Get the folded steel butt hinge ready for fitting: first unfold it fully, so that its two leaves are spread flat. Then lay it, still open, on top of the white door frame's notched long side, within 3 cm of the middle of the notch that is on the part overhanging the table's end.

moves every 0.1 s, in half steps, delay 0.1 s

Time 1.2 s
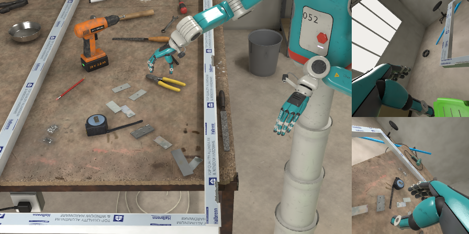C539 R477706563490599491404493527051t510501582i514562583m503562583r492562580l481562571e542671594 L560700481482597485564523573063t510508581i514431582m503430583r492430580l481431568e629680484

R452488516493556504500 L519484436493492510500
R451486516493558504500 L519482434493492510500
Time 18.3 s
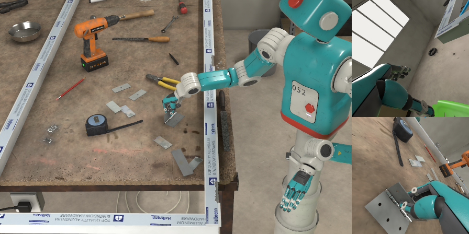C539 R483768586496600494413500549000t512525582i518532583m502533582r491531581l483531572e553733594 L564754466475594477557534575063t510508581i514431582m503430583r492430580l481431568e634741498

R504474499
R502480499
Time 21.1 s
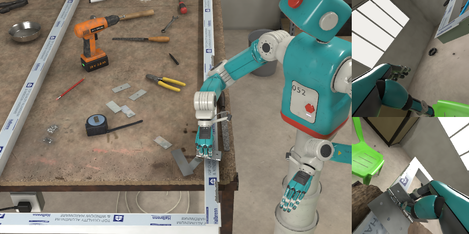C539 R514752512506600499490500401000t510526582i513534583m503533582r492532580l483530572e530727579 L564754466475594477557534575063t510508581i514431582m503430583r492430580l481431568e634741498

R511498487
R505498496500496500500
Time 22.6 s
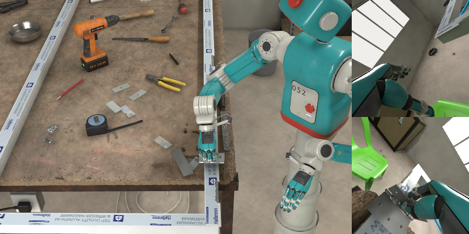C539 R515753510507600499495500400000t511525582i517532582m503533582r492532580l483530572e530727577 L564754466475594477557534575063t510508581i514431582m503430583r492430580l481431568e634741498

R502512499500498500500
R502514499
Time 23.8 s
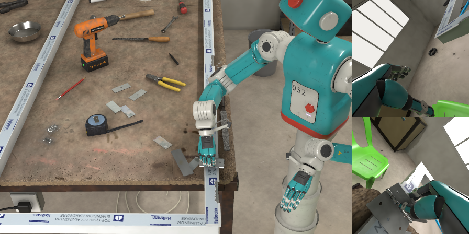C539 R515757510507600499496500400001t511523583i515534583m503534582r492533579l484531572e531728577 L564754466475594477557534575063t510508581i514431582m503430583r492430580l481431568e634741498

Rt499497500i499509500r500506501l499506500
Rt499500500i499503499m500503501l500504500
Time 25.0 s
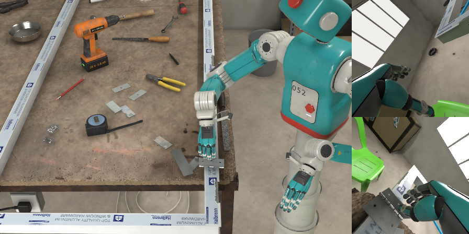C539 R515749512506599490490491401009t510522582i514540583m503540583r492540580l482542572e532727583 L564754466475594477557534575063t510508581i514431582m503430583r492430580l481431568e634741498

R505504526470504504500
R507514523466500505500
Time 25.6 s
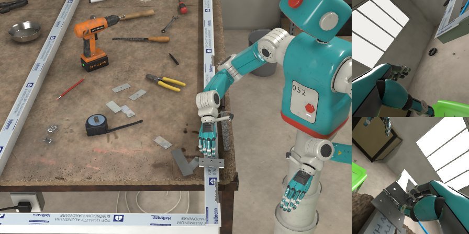C539 R516754516502593463487464408009t510522582i514540583m503540583r492540580l482542572e540728592 L564754466475594477557534575063t510508581i514431582m503430583r492430580l481431568e634741498

R503526495
R503516495
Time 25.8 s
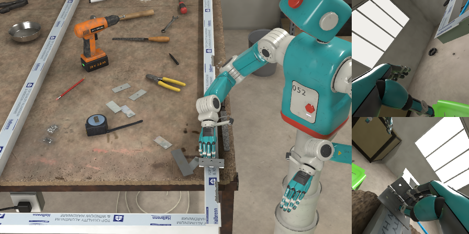C539 R516758516502592462487463408009t510522582i514540583m503540583r492540580l482542572e542730591 L564754466475594477557534575063t510508581i514431582m503430583r492430580l481431568e634741498

hold
R502502499
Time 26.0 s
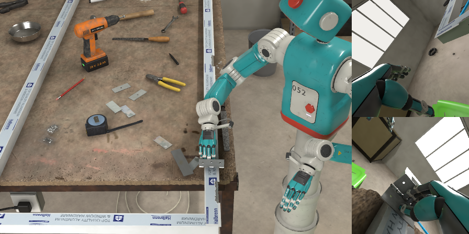C539 R516759515502592462487462408007t510523582i514540583m503540583r492540580l482542572e542730591 L564754466475594477557534575063t510508581i514431582m503430583r492430580l481431568e634741498

hold
hold
R501498487t499485500i500511499m500512500r500509500l500509500
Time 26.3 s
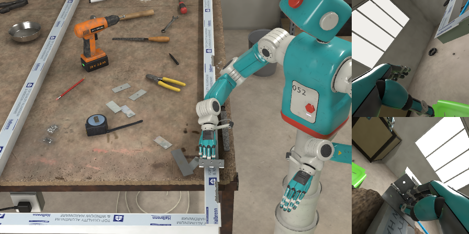C539 R516760515502593462487463408006t511524582i514540583m503540583r492540580l482542572e542730591 L564754466475594477557534575063t510508581i514431582m503430583r492430580l481431568e634741498

R500494477502498501500t499480500i500512500m500513500r500513500l499510500
R500496477514498498500t499479499m500512500l500510500
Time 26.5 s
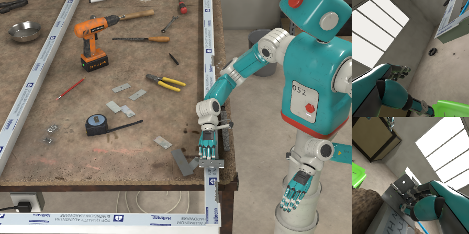C539 R515759514502593462487463408017t511519582i514546583m503545583r492545580l481547573e541731589 L564754466475594477557534575063t510508581i514431582m503430583r492430580l481431568e634741498

R501500481526500497500t499483499r500506500l501506500
R501504487534500495500t499487499m500501500
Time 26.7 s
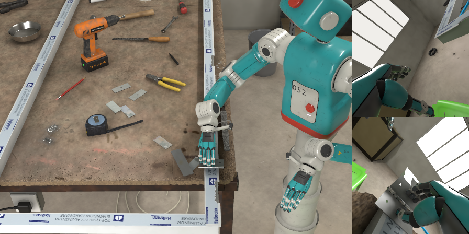C539 R515759512503595468488469406032t510510581i514552583m503552583r492552580l481553573e539731585 L564754466475594477557534575063t510508581i514431582m503430583r492430580l481431568e634741498

R502506491536500496500t499489499
R501508496536502496500t500503501i499497499m500498500
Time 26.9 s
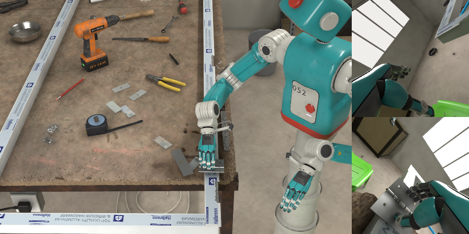C539 R515759510505598481487481403037t510506581i514552583m503553583r492553580l482555573e536731582 L564754466475594477557534575063t510508581i514431582m503430583r492430580l481431568e634741498

R501506498532502495500t501519499i499491498m500495499
R501504502t503532493i499485496m500493498
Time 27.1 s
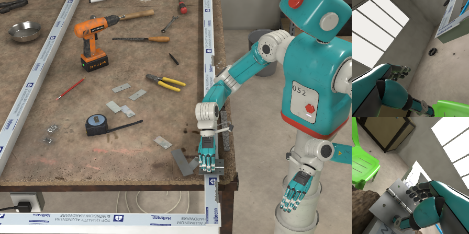C539 R515760510506600493486494401036t510505581i514550583m503552583r492553580l482555573e534731578 L564754466475594477557534575063t510508581i514431582m503430583r492430580l481431568e634741498

R501504502t503531490i500487496m500493498
Rt499488502i501510502m500505502
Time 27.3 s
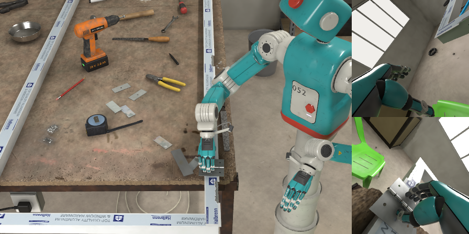C539 R515760510507600498486499401007t511527578i513540580m503547581r492553580l482555573e534730578 L564754466475594477557534575063t510508581i514431582m503430583r492430580l481431568e634741498

R502500501t498476505m499508502
R502492501502500501500i500512502m499509502
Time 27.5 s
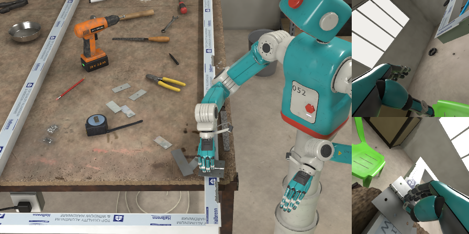C539 R515760510507600498486499401003t511530577i514541581m503546581r492554580l482555573e534730578 L564754466475594477557534575063t510508581i514431582m503430583r492430580l481431568e634741498

R502488499t500489501i500506500m500508502
R502488499502500499500t500497500i500501500m500503501
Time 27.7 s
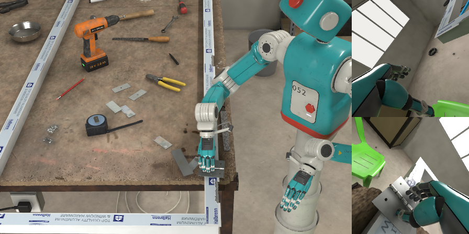C539 R515760510506600499486499401034t510508582i514552583m502553583r492553580l482555573e533730577 L564754466475594477557534575063t510508581i514431582m503430583r492430580l481431568e634741498

Rt500501500m500499500
hold
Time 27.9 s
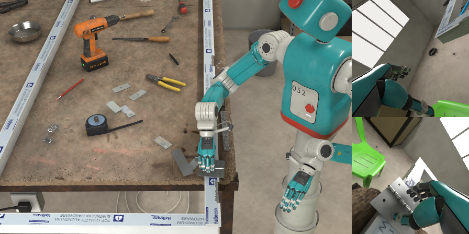C539 R515759510507600499486500401037t510507582i514553583m502555583r492553580l482555573e533730577 L564754466475594477557534575063t510508581i514431582m503430583r492430580l481431568e634741498

hold
R509498516500502500500t500501500
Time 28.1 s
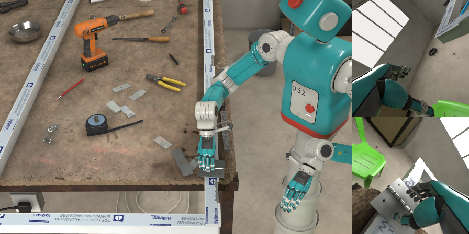C539 R515759510507600499486500401035t510508582i514553583m502554583r492553580l482555573e533730577 L564754466475594477557534575063t510508581i514431582m503430583r492430580l481431568e634741498

R513496532502504499500
R515496539502504501500
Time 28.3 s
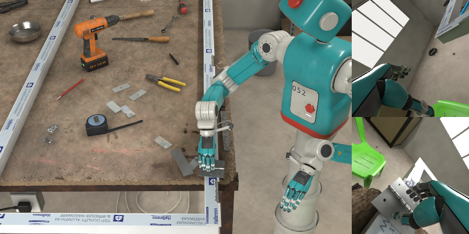C539 R516758512507600499485500401035t510509582i514553583m502554583r492553580l482555573e534729581 L564754466475594477557534575063t510508581i514431582m503430583r492430580l481431568e634741498

R517496537502504501500
R511502526
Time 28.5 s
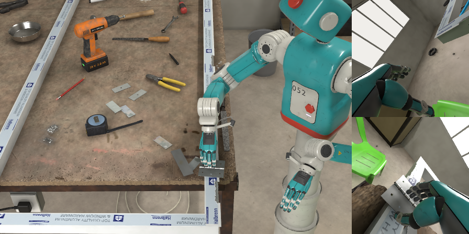C539 R517758517506600500484501401034t510509582i514553583m502554583r492553580l482555573e535728585 L564754466475594477557534575063t510508581i514431582m503430583r492430580l481431568e634741498

R506508513
R502510501
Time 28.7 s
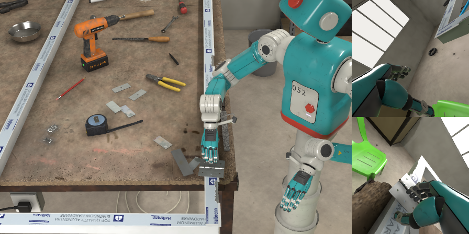C539 R518758519507600500483501401034t510509582i514553583m502554583r492553580l482555573e535728586 L564754466475594477557534575063t510508581i514431582m503430583r492430580l481431568e634741498

R500506494
R501502487
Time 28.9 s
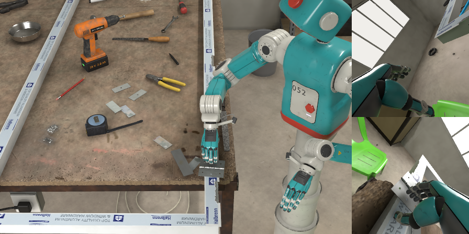C539 R518760519507600500483502401034t510509582i514553583m502554583r492553580l482555573e535728585 L564754466475594477557534575063t510508581i514431582m503430583r492430580l481431568e634741498

R500500484
R500500477500498500500
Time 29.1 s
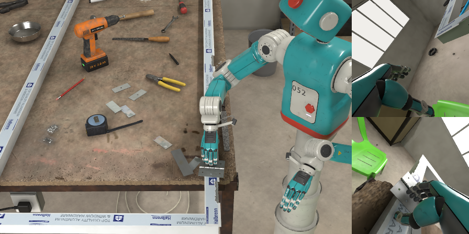C539 R518760517507600501483502401034t510509582i514553583m502553583r492553580l482555573e535729584 L564754466475594477557534575063t510508581i514431582m503430583r492430580l481431568e634741498

R499500467500496500500
R497500451500494500500
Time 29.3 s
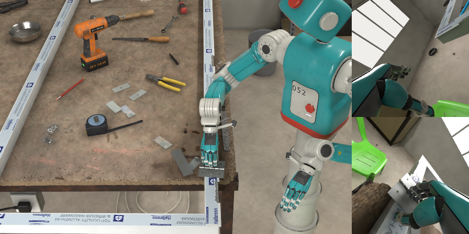C539 R517760514507600501484502401034t510509582i514553583m502552583r492553580l482555573e534730580 L564754466475594477557534575063t510508581i514431582m503430583r492430580l481431568e634741498

R495500439500494500500
R497498432500492500500
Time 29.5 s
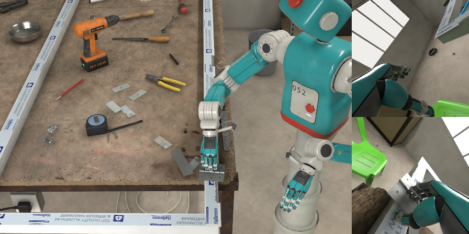C539 R517760510507600501486502401033t510509582i514553583m502551583r492553580l482555573e533731577 L564754466475594477557534575063t510508581i514431582m503430583r492430580l481431568e634741498

R497498432500492500500m501503500
R496498441500494500500
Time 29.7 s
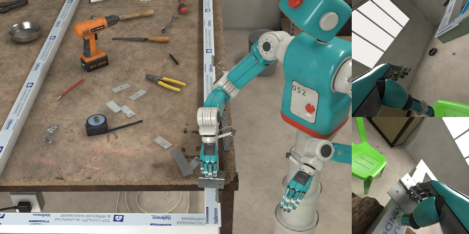C539 R516760501507600501489502401034t510509582i514553583m502552583r492553580l482555573e532731566 L564754466475594477557534575063t510508581i514431582m503430583r492430580l481431568e634741498

R497498453500494500500
R499498467
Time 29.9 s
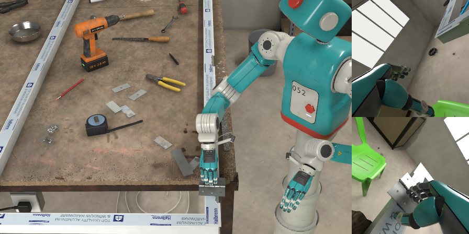C539 R515760495507600502491502400034t510509582i514553583m503553582r492553580l482555573e531731560 L564754466475594477557534575063t510508581i514431582m503430583r492430580l481431568e634741498

R500498479498496501500m499500500
R501498489
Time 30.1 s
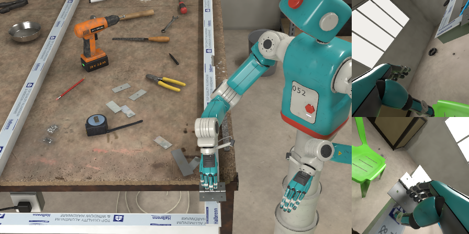C539 R515760492507600502493502400034t510509582i514553583m503554582r492553580l482555573e531730558 L564754466475594477557534575063t510508581i514431582m503430583r492430580l481431568e634741498

hold
hold
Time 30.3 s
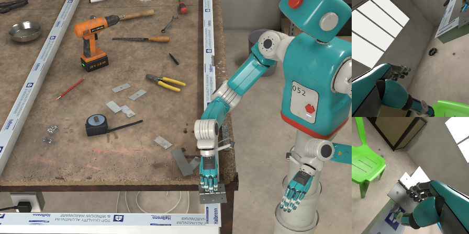C539 R515760491507600501494502400034t510509582i514553583m502553582r492553580l482555573e531730557 L564754466475594477557534575063t510508581i514431582m503430583r492430580l481431568e634741498

hold
R502490506
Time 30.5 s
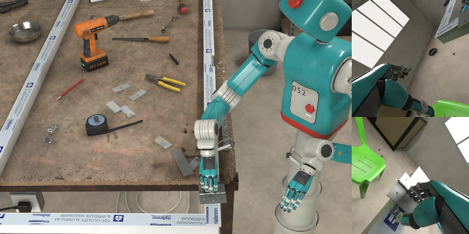C539 R515760491507600501494501400034t510509582i514553583m502553582r492553580l482555573e531730557 L564754466475594477557534575063t510508581i514431582m503430583r492430580l481431568e634741498

R503476512
R506446515
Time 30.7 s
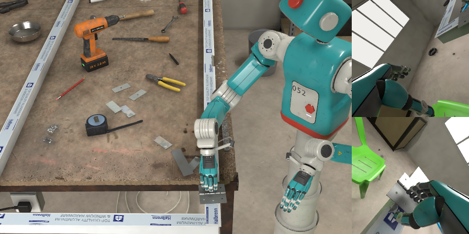C539 R515758491507600501494501400034t510509582i514553583m502553582r492553580l482555573e531730558 L564754466475594477557534575063t510508581i514431582m503430583r492430580l481431568e634741498

R512418520
R524410533
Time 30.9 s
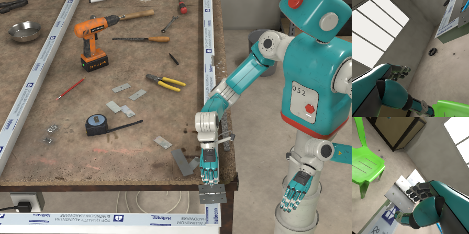C539 R516749493507600501494501400034t510509582i514553583m502553582r492553580l482555573e529728560 L564754466475594477557534575063t510508581i514431582m503430583r492430580l481431568e634741498

R534420540
R531444535
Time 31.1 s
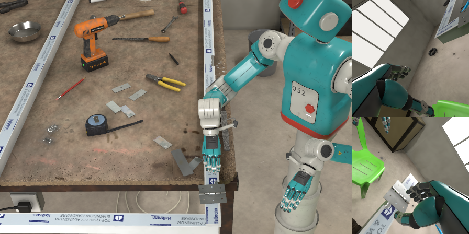C539 R519740498507600501494501400034t510509582i514553583m502553582r492553580l482555573e527726562 L564754466475594477557534575063t510508581i514431582m503430583r492430580l481431568e634741498

R521468523
R512486511
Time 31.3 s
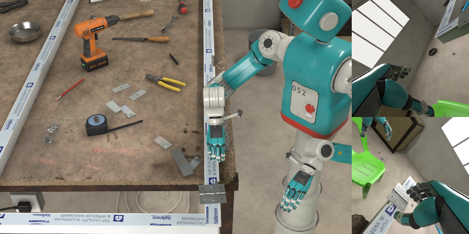C539 R521737500507600501494501400034t510509582i514553583m502553582r492553580l482555573e526726564 L564754466475594477557534575063t510508581i514431582m503430583r492430580l481431568e634741498

hold
R502498501
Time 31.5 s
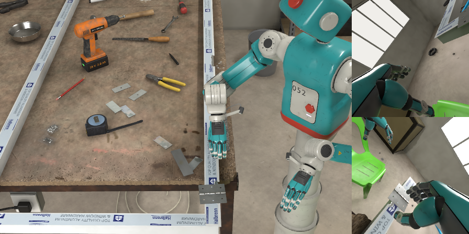C539 R522736501507600501494501400034t510509582i514553583m502553582r492553580l482555573e526726564 L564754466475594477557534575063t510508581i514431582m503430583r492430580l481431568e634741498

hold
hold
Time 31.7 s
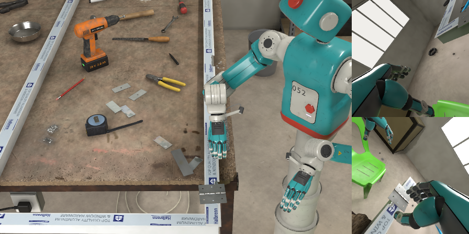C539 R522736501507600501494501400034t510509582i514553583m502553582r492553580l482555573e526726564 L564754466475594477557534575063t510508581i514431582m503430583r492430580l481431568e634741498

hold
hold
